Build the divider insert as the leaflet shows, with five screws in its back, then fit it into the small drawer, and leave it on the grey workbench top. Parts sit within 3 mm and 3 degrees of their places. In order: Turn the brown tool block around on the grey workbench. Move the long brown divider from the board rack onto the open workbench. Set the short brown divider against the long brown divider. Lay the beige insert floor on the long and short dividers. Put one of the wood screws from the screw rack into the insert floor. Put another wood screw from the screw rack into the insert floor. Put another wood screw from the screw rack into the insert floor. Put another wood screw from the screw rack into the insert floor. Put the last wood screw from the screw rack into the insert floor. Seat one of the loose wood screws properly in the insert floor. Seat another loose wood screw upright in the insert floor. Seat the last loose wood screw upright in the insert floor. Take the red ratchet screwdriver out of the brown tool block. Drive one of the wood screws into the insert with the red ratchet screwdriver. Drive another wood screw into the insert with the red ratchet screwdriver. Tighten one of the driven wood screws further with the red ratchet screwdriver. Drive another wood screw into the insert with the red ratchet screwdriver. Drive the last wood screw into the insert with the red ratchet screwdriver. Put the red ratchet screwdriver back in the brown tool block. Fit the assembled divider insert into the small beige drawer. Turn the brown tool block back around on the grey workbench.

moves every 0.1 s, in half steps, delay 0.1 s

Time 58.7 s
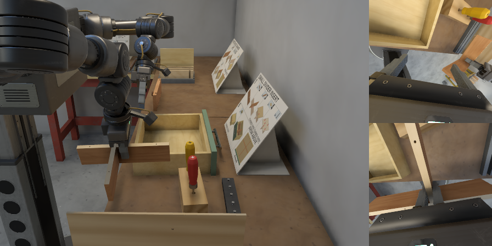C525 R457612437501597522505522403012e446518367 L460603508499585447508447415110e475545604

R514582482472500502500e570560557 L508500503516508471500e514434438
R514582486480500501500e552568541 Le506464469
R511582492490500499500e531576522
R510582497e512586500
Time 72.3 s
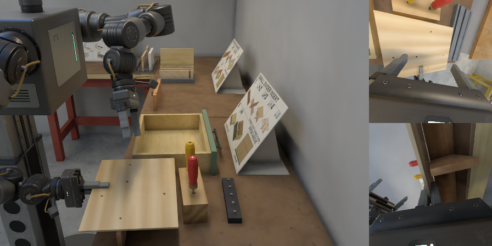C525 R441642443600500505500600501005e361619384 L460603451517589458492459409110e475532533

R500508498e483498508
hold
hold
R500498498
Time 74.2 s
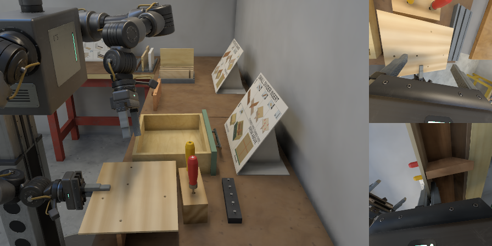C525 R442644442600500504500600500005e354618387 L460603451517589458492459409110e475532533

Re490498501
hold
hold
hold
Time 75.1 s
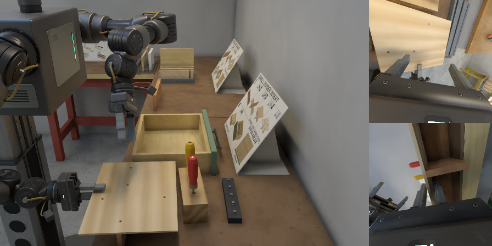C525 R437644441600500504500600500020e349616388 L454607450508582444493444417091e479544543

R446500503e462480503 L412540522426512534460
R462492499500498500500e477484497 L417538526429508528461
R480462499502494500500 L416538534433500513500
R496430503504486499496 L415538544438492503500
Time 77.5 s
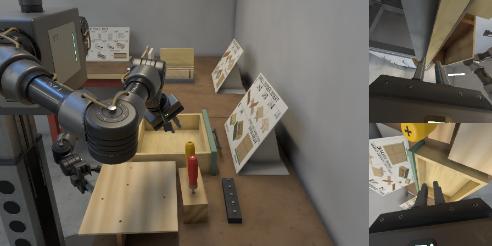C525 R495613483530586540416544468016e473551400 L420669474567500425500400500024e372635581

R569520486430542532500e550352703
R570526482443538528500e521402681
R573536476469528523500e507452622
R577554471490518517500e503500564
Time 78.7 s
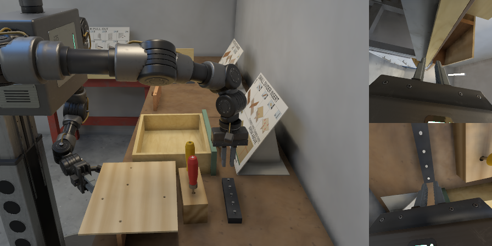C525 R534641469500600499400500493016e480550448 L420669474566500425500400500024e372636581

R501542504
R498524502
R498510500
hold
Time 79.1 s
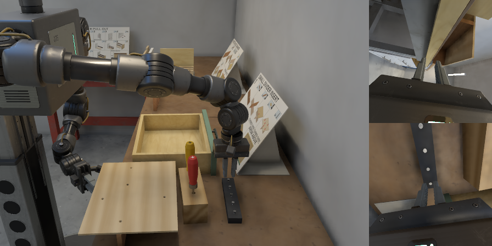C525 R535650470500600500400500493016e478558453 L420669474566500425500400500024e372636581

hold
hold
R500510502
R503518504e489526526
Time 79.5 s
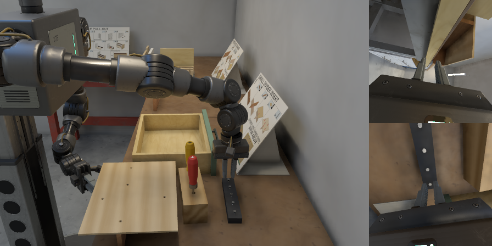C525 R535651470500600500400500493016e478559453 L420669474566500425500400500024e372636581

R501522506e488528528
R501518504e490522517 L500500500
R498512500
hold
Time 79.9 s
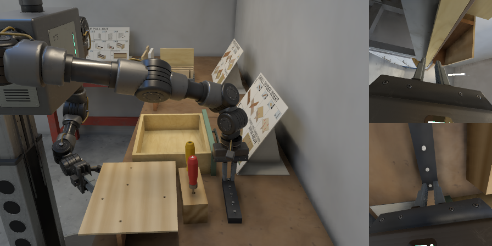C525 R535655471500600500400500493016e476563457 L420669474566500425500400500024e372636581

hold
R500500500500500500484
hold
hold
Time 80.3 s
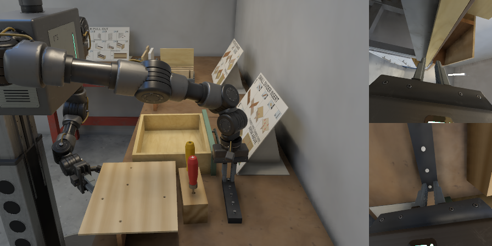C525 R535655470500600500400500493016e476564457 L420669474566500425500400500024e372636581

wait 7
R500500498
hold
hold
R499474496
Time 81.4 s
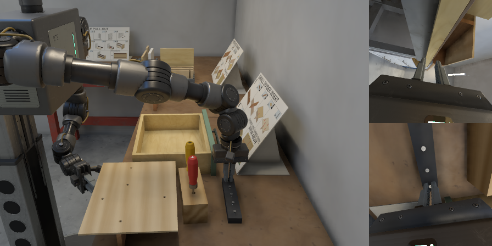C525 R535655470500600500400500493006e476564457 L420669474566500425500400500024e372636581

R499444492
R496410486500498500500
R485398480502494502500
R477386469504490501500
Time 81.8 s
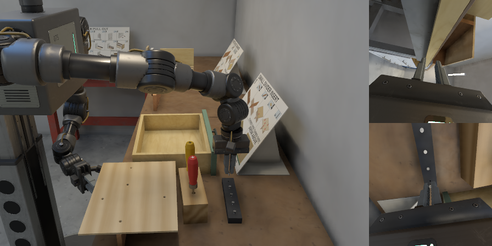C525 R535643469500600500400500492006e479555450 L420669474566500425500400500024e372636581

R470376458506488503500
R459376451506486503500e490394386
R446382449506484503500e479394392
R430402443506482501500e465404382
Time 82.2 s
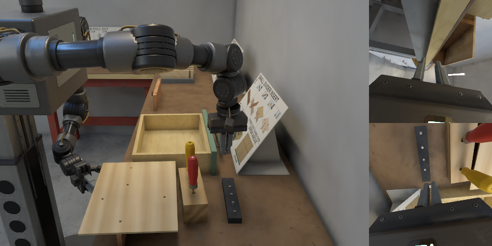C525 R528620460500600503401500484006e480535428 L420669474566500425500400500024e372636581

R416422435506482499500e456430373
R403438427506480499500e443444367
R396450422504480497500e432444374
R390474420502482500500e429460385
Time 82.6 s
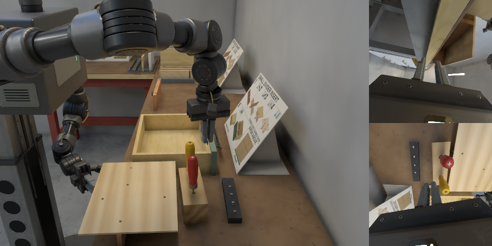C525 R512604447501600507404503471006e472520403 L420669474566500425500400500024e372636581

R393500424500486500500
R395528426498490502500
R399550425496494503500
R395566424494496503500
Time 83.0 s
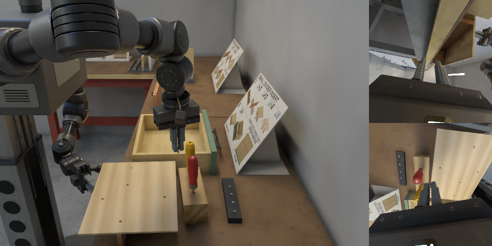C525 R491605432502600507407504463006e459516382 L420669474566500425500400500024e372636581

R393570424494498503500e445540427
R391568428494498501500
R392566432494496501500
R403568441494496501500
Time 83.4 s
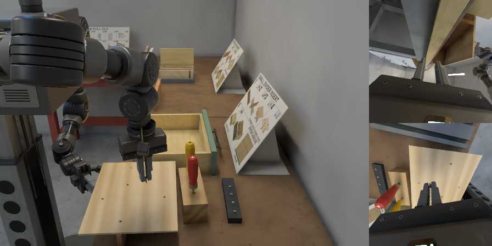C525 R470619417501600503408502461006e448524367 L420669474566500425500400500024e372636581

R421568452
R447564469496498503500
R474550485
R492532497
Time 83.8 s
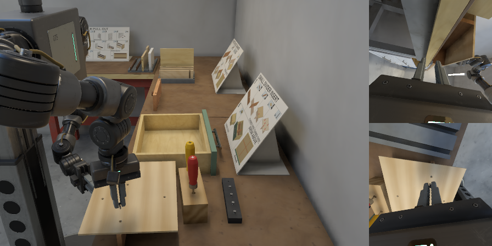C525 R456632409500600501409500459006e439535358 L420669474566501425500400499024e372636581

R498516500
hold
hold
hold
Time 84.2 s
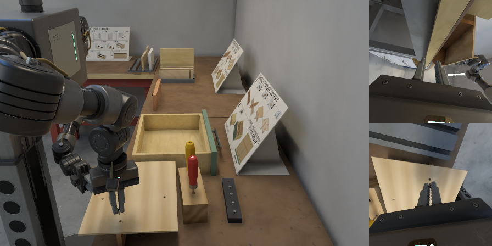C525 R455635409500600500409500459006e439538358 L420669474566500425500400500024e372636581

hold
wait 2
R500500502
hold
R502500502
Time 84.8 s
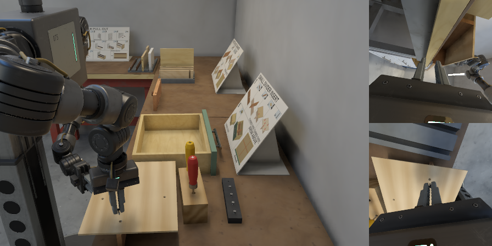C525 R455635409500600500409500459006e439538358 L420669474566500425500400500024e372636581

hold
hold
hold
R499508496
R499516492
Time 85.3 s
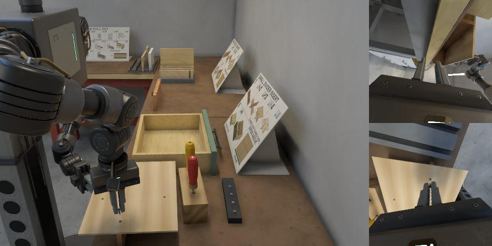C525 R456635409500600500409500459006e439538358 L420669474566500425500400500024e372636581

R501516494
R503510495500502498500
R502512498
R500516498
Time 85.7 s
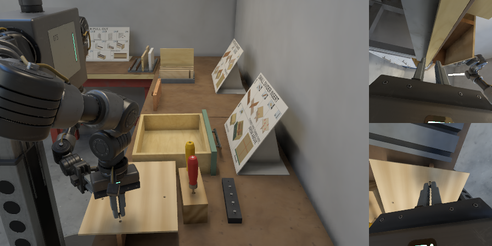C525 R456638408500600500409500460006e439540357 L420669474566500425500400500024e372636581

R500518498
R500518498
R500512500
hold
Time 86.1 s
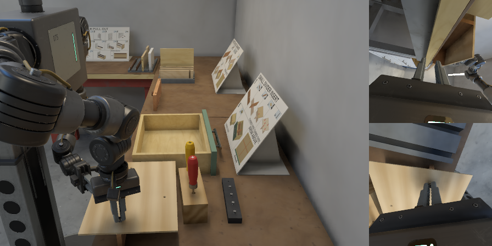C525 R456642407501600500409501460007e439542357 L420669474566500425500400500024e372636581

hold
R500500500500500500515
hold
R500500502
R500498502500500500495
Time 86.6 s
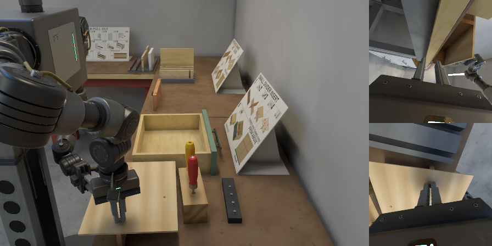C525 R456642407501600500409501460011e439542357 L420669474566500425500400500024e372636581

R500500502500500500479
hold
hold
R500500500500506500500
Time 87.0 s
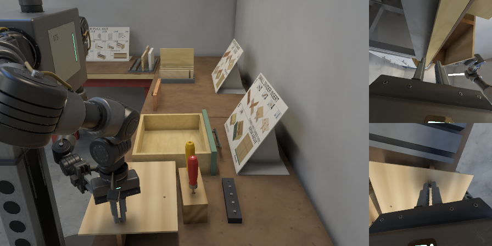C525 R456642408501600500409501460007e439542358 L420669474566500425500400500024e372636581

R500500500500544500500
R500500500500588500500
R500500500500614500500e502500502
R502500500500620500500
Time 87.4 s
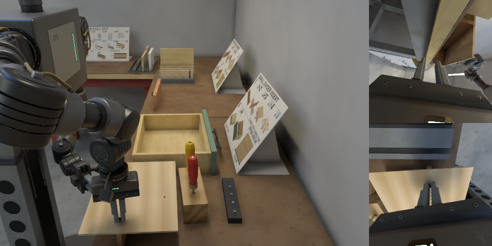C525 R456642408501600500401501487006e439542357 L420669474566500425500400500024e372636581

R502500500500620500500
R502502500500612500518e502502502
R500502500500574500500
R500502498500530500500
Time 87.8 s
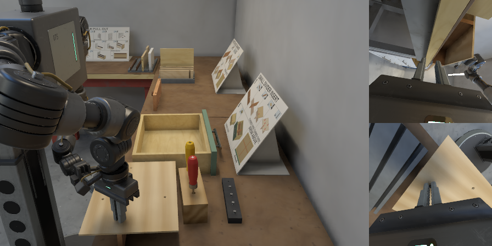C525 R456642408500600500423500563006e439542358 L420669474566500425500400500024e372635581

hold
R500496500
R500482502
R500468502
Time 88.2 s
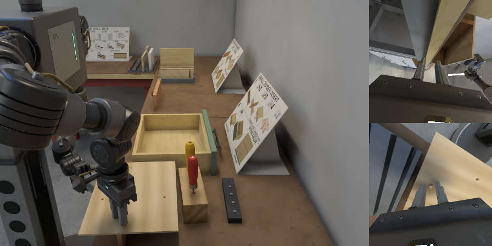C525 R456642408500600500432500573024e439542358 L420669474566500425500400500024e372635581

R500468500
R502478500
R500490498
hold
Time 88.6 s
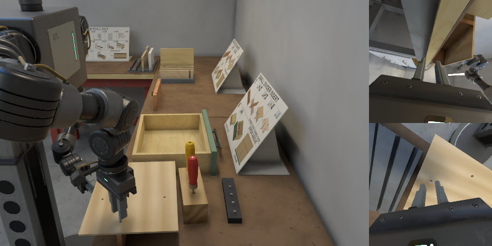C525 R456636408501600500432500573024e438539357 L420669474566500425500400500024e372635581

hold
hold
R516470510500498500492
R533442520500496500500
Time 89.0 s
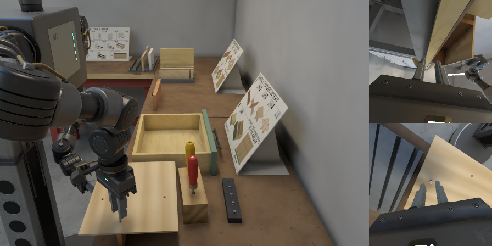C525 R456636408500600500432500573024e438539357 L420669474566500425500400500024e372635581

R564428538500490498500e541442537
R587432548500486498500
R605434556498484498500
R611434559498484498500
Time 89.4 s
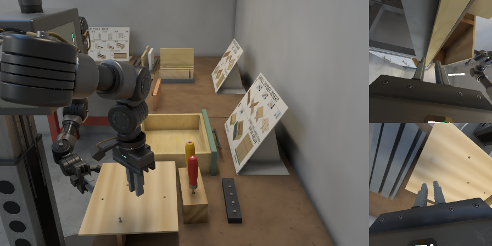C525 R470622415502600500426501568016e445530363 L420669474566500425500400500024e372636581

R611434559500484498500
R609432558500482498500e553452575
R609438556499478496500e548440584
R611450555499472496500e547444592
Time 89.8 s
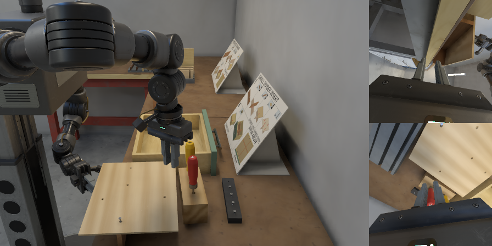C525 R492609427502600500419502558016e457521378 L420669474566500425500400499024e372636581

R615476555502458498500e549472594
R615504557502446500500e556510595
R605538560502442502500e558536601
R594562568502446502500
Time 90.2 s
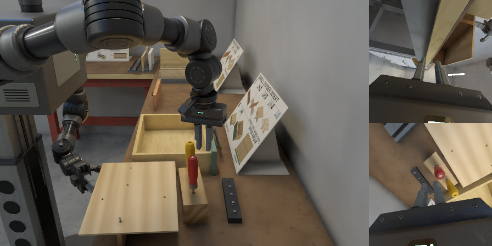C525 R514605438503600501405502532016e467514396 L420669474566500425500400500024e372636581

R576590568500456502500
R558608567498468500500
R549620564496474499500
R546620558496478499500
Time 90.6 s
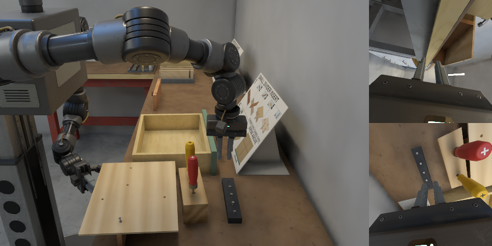C525 R528623451500600502400500504016e478527419 L420669474566500425500400500024e372636581

R535612546498484498500e513610593
R521600531498490500500e499604577
R506582513e495582551
R501562504500498498500e496560527
